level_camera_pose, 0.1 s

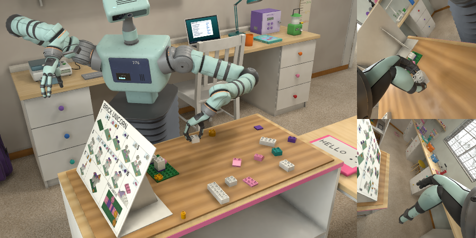R -467 465 1197, -1 100 -3, -20 -3 -98, 81, tips 13 -10 103, 18 89 104, 3 89 105. L 38 710 1249, -2 100 0, 96 2 28, 28, tips 13 -20 104, 20 -60 105, 5 -61 105. Base. Camera 797, -2 45 89, 100 4 0
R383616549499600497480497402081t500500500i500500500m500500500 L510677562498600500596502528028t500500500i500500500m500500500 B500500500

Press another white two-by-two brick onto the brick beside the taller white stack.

L497676558496600499593504537014t501494499i500503499m500502499
